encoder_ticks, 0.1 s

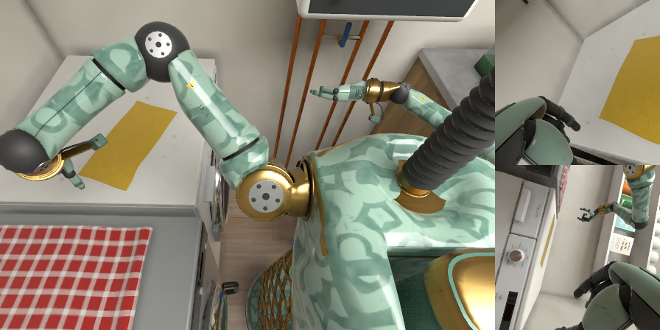R joints 54 36 120 86 136 38 48, 468 9 949, 64 64 -42, -52 77 38, 28, tips 13 11 104, 13 68 106, 5 37 62. L joints 137 32 -102 102 -87 68 84, 150 559 997, 0 0 -100, -65 -76 0, 33, tips 13 -8 105, 13 -71 105, 5 -37 62. Torso joints 662. Camera -115 217 1439, 56 -1 -83, 1 -100 2
2666,2459,3410,3026,3599,2483,2597,28,13,11,104,13,68,106,5,37,62,3608,2409,891,3204,1059,2821,3004,33,13,-8,105,13,-71,105,5,-37,62,662

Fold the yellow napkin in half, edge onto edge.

done
